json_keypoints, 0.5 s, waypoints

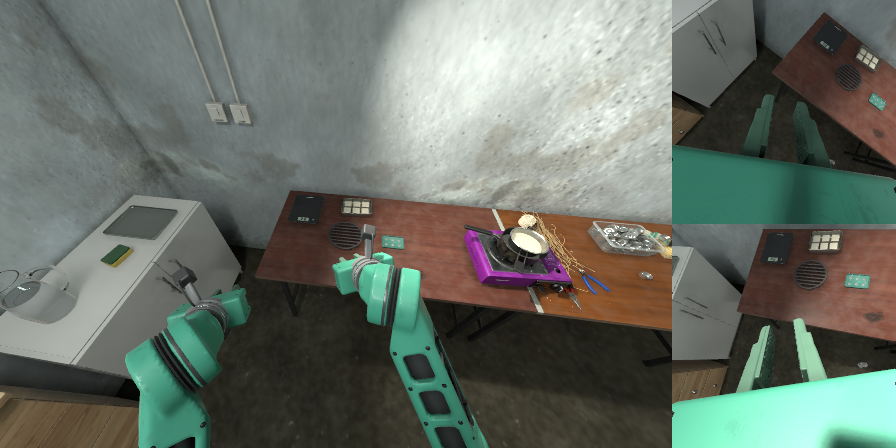R 549 -141 395, 72 0 -70, 0 -100 0, 26. L 551 140 395, 72 1 -70, 1 -100 0, 26. Base. Head -17 49. Camera 275 -23 867, 63 -19 -75, -29 -96 0
{"right": {"points": [463.4, -140.2, 479.1, 549.5, -117.5, 395.4, 549.3, -163.5, 395.4]}, "left": {"points": [464.9, 139.3, 478.9, 550.9, 117.0, 395.0, 550.5, 163.2, 395.1]}, "base": [0.0, 0.0, 0.000], "head": [-0.299, 0.851]}

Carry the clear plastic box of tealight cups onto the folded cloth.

{"right": {"points": [463.0, -139.3, 478.8, 549.1, -116.9, 395.0, 548.8, -162.9, 395.1]}, "left": {"points": [464.2, 140.2, 478.8, 550.2, 117.6, 395.1, 550.0, 163.9, 395.1]}, "base": [-80.7, -78.0, -0.188]}
